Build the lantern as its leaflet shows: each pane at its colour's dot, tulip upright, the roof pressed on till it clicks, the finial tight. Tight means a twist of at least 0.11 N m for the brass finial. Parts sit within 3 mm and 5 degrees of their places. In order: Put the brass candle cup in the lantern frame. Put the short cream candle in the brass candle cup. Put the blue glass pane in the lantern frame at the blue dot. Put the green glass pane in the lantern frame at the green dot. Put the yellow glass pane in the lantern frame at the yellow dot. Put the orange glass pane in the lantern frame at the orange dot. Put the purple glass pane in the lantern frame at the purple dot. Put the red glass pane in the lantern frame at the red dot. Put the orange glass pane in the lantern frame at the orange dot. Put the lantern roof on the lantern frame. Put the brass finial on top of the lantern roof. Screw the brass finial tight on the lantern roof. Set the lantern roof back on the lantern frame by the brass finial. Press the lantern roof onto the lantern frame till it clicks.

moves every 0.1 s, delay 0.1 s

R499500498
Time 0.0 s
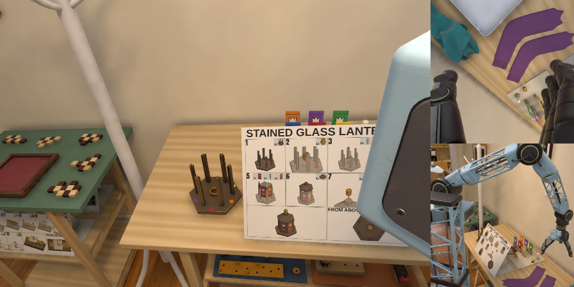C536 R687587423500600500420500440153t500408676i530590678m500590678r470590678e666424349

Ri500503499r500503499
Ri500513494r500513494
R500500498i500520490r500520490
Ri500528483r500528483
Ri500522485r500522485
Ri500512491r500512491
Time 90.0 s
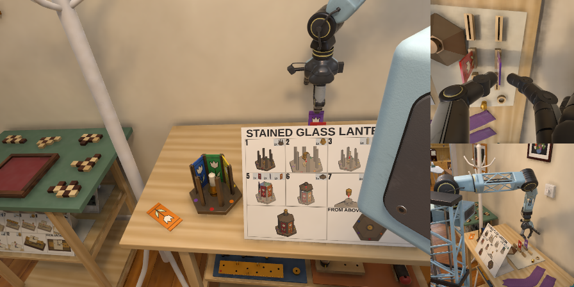C536 R576631471501600509520491598016t500480676i530624657m500518678r470623658e622475399

R499509498
R500514497
R500514497t500501500m500498500
R499512497501499499500t500505500m500494500
R499508498
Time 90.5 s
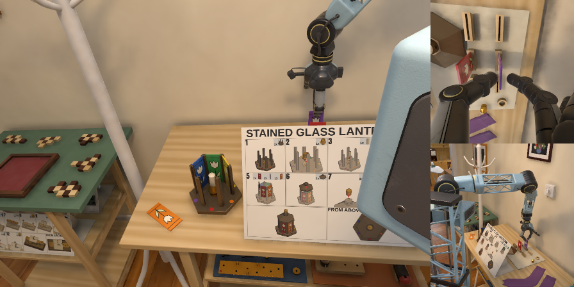C536 R576636471501600509520491598015t500480676i530624657m500518678r470623658e622479400

R499504498t500505500m500494499
Rt500505500m500494499
Rt500505500m500494500
R499500498t500505500
Rt500503499i500499501m500495498r500501499
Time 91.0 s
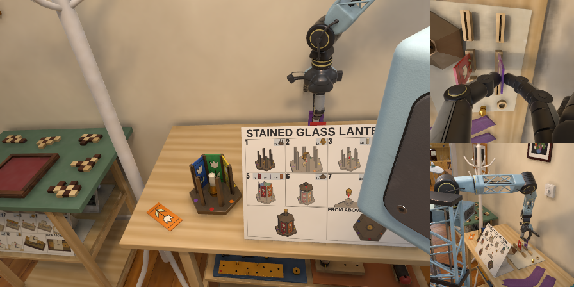C536 R576638471502600509519490598001t500486676i530624657m500510678r470623658e620480400

Rt500506497i500494505m500489494r500497502
Rt500510494i500493506m500482490r500493506
Rt500510495i500492506m500483491r500491507e505518498
Rt500511495i500492506m500483492r500493505e513525495
Ri500492506r500494504e518531493
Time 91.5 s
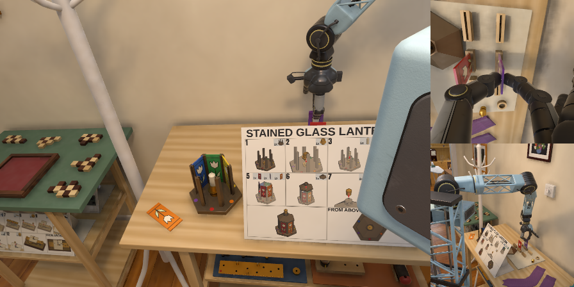C536 R576638471502600509519490598000t500488675i530618662m500509677r470616665e621481400

Ri500492505r500493505e519534492
Ri500492505r500492505e517535492
Ri500492505r500494503e518536490
Ri500492505r500499501e516536490
Ri500492504r500497501e512535491
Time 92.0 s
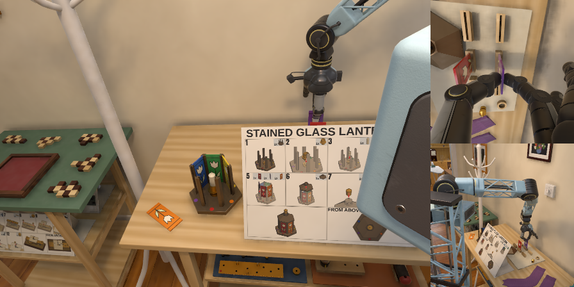C536 R576638471502600509519490598000t500488675i530606670m500509678r470604672e631490396

Ri500492504e511535490
Ri500494503r500501499e509535490
Re509536489
R499498498e506533490
R500492498e503521494
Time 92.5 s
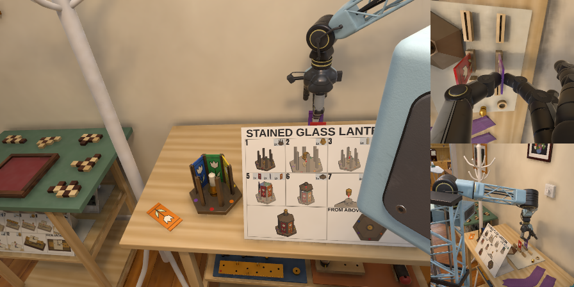C536 R576638471502600509519490598000t500488675i530596676m500509678r470600675e639503390

R499482498e500505499
R497470497500499500500
R493462495500497500500
R481463488500490500500
R468470479500482500500e495488505
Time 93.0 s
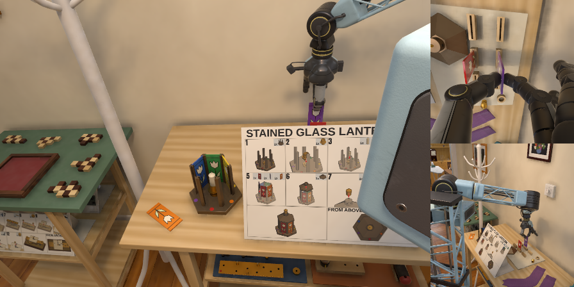C536 R575627470502600510517490598000t500488675i530595676m500509678r470602674e644500388

R458479472500476500500e491494506
R455485469499474500500e485497509
R454489469499473500500e481498511
R453491469499473500500e480500511
R453490469500473500500e479501511
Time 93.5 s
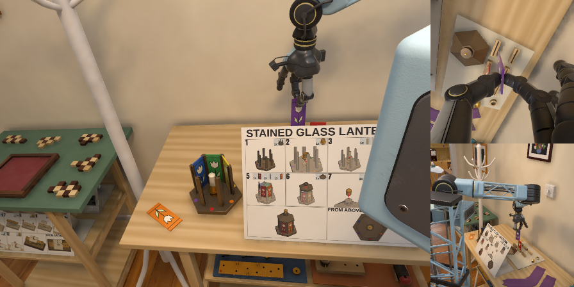C536 R555617458498600510478490597000t500488675i530595676m500509678r470602674e640492391

R453489470500473500500e480499510
R454490469500472500500e479499510
R454490469499473500500e478500510
R454490469499473500500e476502510
R454490470499473500500e475500510
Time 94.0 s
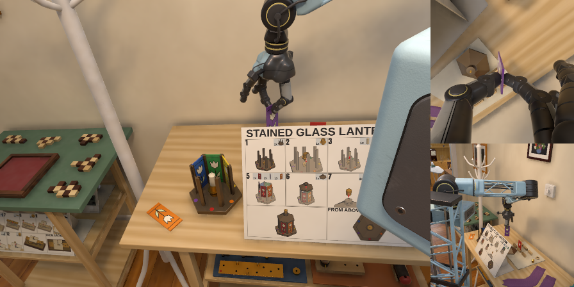C536 R532612443494600508435490575000t500488675i530595676m500509678r470602674e630488396

R454489470500473500500e473500510
R452488468500473500500e471500510
R453489468500473500500e471500509
R455491469500474500500e474507507
R467496475499480500500e473491507
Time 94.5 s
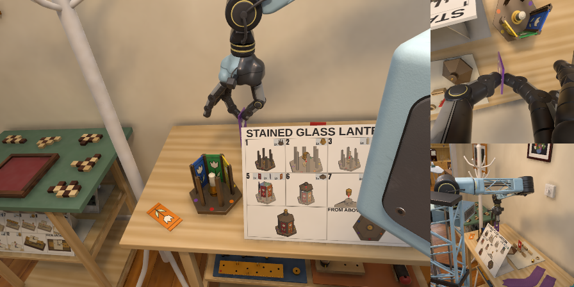C536 R508606429491600504407491536000t500488675i530595676m500509678r470602674e614486402

R482499484499489500500
R492497494500495500500
R495496494501497500500e472449502
R495496495501497500500e454425501
R493495496502497500500e455432499
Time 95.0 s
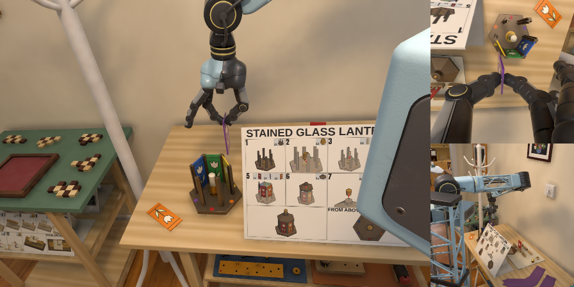C536 R498604422491600501402491516000t500488675i530595676m500509678r470602674e602478405

R494495497
hold
hold
hold
hold
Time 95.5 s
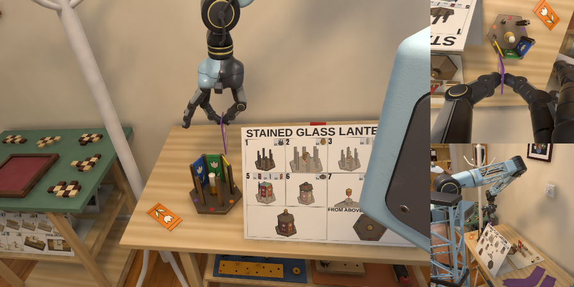C536 R496603421491600503401490513000t500488675i530595676m500509678r470602674e589459405

hold
hold
hold
hold
hold
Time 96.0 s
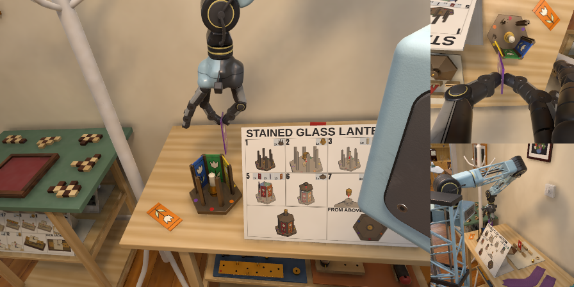C536 R496603421491600503401490513000t500488675i530595676m500509678r470602674e589459405

hold
R498500498500507500500
R496500498500516500500
R493500498500525500500
R492501498501532500500
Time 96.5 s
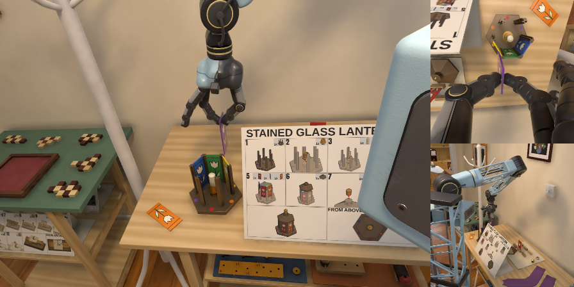C536 R495603421491600503403490523000t500488675i530595676m500509678r470602674e588459405

R492500499501536500500
R491500498500537500500
R491499498500538500500e493506501
R490500498500539500500
R490500498500540500500
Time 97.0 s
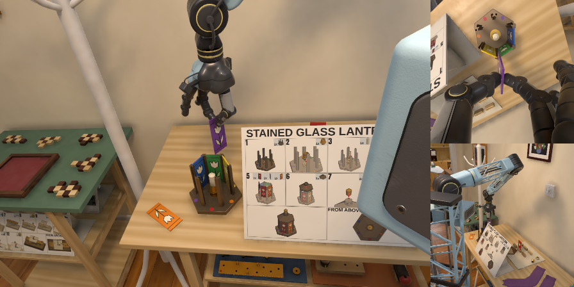C536 R491603421495600508434490575000t500488675i530595676m500509678r470602674e580457405

R490500498500541500500
R489499498501542500500
R489499499501543500500e491507501
R489500499500543500500e493512502
R490501500500543501500
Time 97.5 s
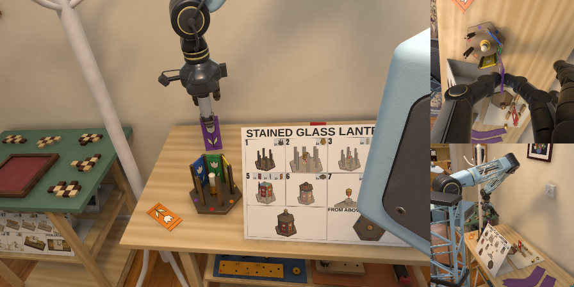C536 R486602422501599510502490599000t500488675i530595676m500509678r470602674e570456404

R489500500501543501500
R489499499501543500500
R489499498500543500500
R490500499500544500500
R491500499500544500500
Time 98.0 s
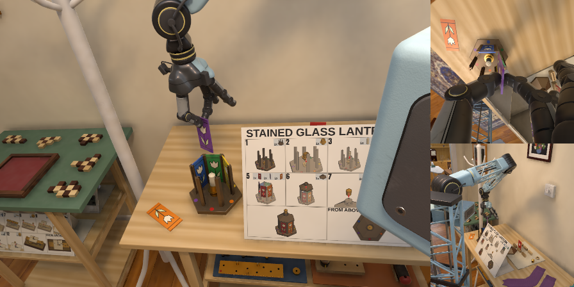C536 R481602422507600506571490570000t500488675i530595676m500509678r470602674e562458404

R491500498500543500500
R491500496501543500500
R493499494501543500500
R494499492500543500500
R496499491500543500500
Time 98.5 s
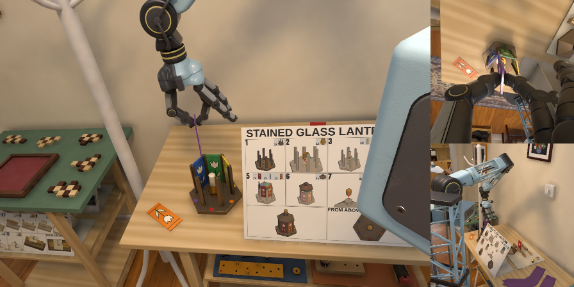C536 R477602421510600500600490500000t500488675i530595676m500509678r470602674e556458403

R497499490500544500500
R497499490500544500500
R496499489500543500500
R497499490500543500500
R497499490501543500500
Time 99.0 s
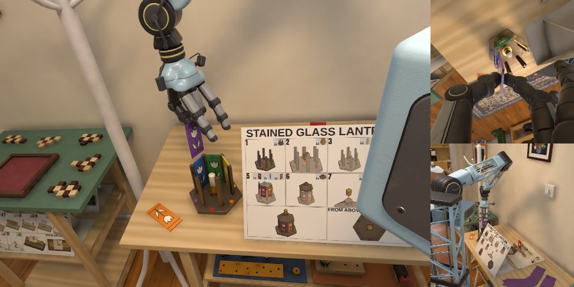C536 R475602417507600493571491431000t500488675i530595676m500509678r470602674e553454401

R497500490500544500500
R497500488500544500500
R497500489500543500500
R497499489500543500500
R497499489500543500500
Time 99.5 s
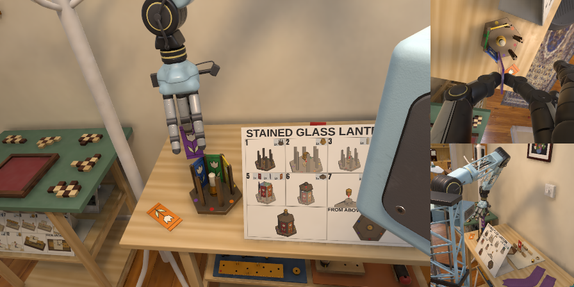C536 R473602413500600491502491400000t500488675i530595676m500509678r470602674e549447398

R497499489500543500500
R497499490500543500500
R497500490500542500500
R497501490500538500500
R498503490500533500500t500510496m500482491
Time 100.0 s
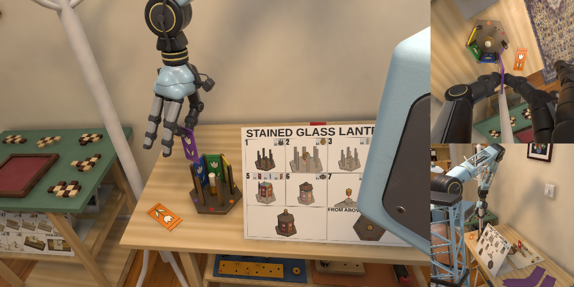C536 R472601408493600493432491427000t500488675i530595676m500509678r470602674e540437392

R498507491500527500500
R499510493500520500500
R499511495500511500500
R500510497500505500500
hold
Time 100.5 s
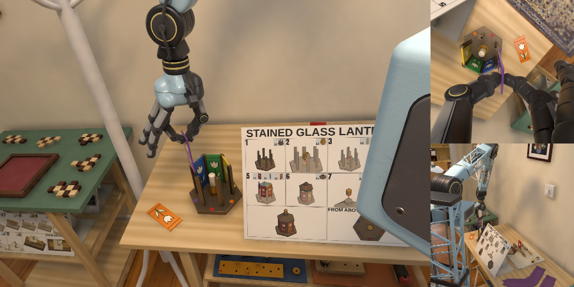C536 R471605406491600496408490462000t500488675i530595676m500509677r470602674e530434387

hold
hold
hold
hold
R500502498
R500504498501501500500
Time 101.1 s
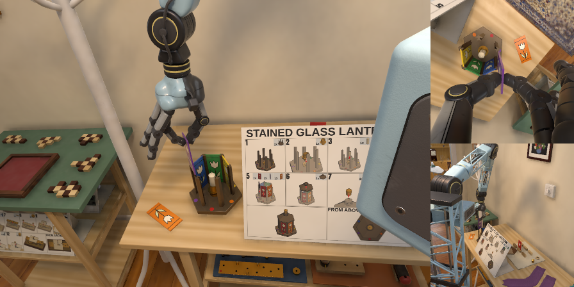C536 R471606406491600496408490463000t500488675i530595676m500509677r470602674e529435387

R500505498
R500506498
R500506498
R501506498
R500505497
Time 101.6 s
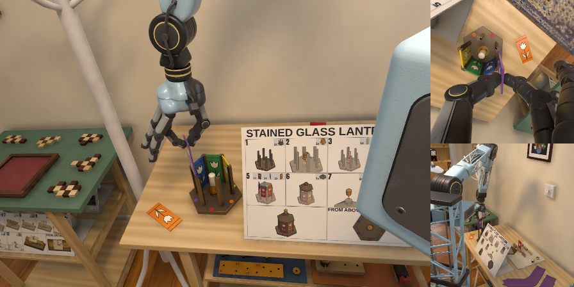C536 R471608406491600497407490464000t500488675i530595676m500509677r470602674e528436387

R500505497
hold
hold
hold
R500510498
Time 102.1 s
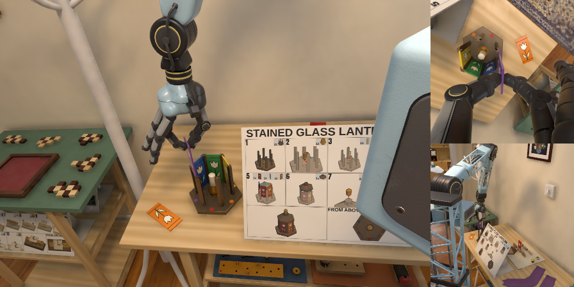C536 R471610406491600497407490464000t500488675i530595676m500509677r470602674e527437387

R500521498
R499534498
R499540499
R499541498
R499537497
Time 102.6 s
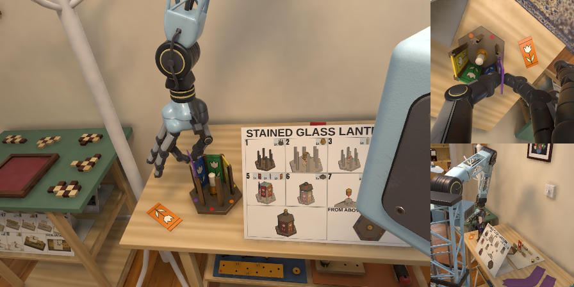C536 R471624406491600497407490464000t500488675i530595676m500509677r470602674e523447389

R499530497
R499523498t500508497m500487494r500504497
R499516498t500503499m500495498r500502499
R499511498t500499500m500501500r500501500
R499506498
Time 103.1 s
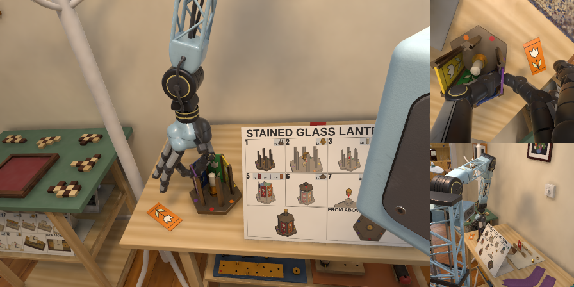C536 R471636406491600497407490464000t500487676i530595676m500509678r470602674e520460390

R499503498t500499500m500501500
Rr500499500
Rt500497500i500505497m500504500r500504498
Rt500494499i500513493m500507500r500510493
Rt500493499i500519489m500507500r500515490
Rt500496500i500520488r500512491
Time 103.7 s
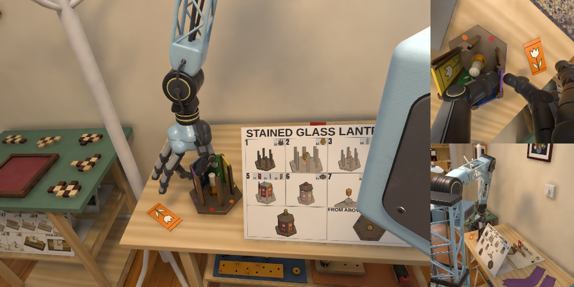C536 R471637406491600497407490464007t500483676i530600674m500513678r470606671e519461390

R500499498t500499500i500514490r500512491
R500491498i500510492r500505495
R501482499500499500500i500506495r500505496
R508473504500497500500i500504496r500505496
R518471511499495500500i500502498
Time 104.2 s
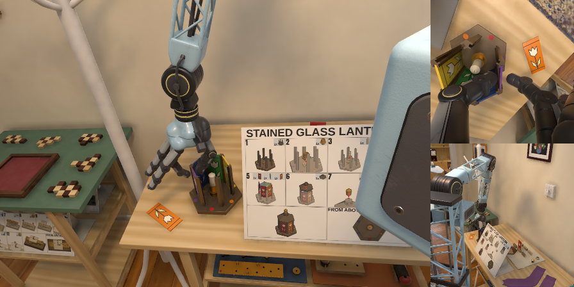C536 R471633406491600497407490464015t500479675i530622659m500518678r470618663e520457390

R530480521498491499500r500505496
R540492529498488499500r500504496
R546501533498486499500
R547502533498485499500
R547502530498485498500
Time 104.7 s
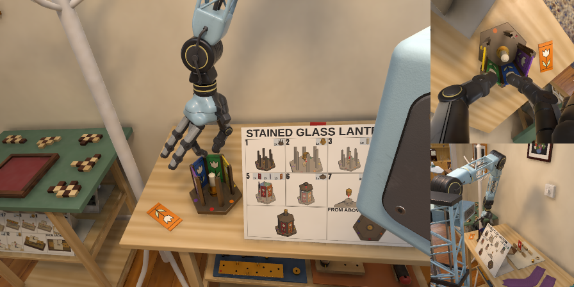C536 R487625418492599494415490449015t500479675i530624657m500518678r470624658e543454399

R546502529499486498500
R546502528499486498500
R547501527499486498500
R550501526499486498500
R550501525499486498500
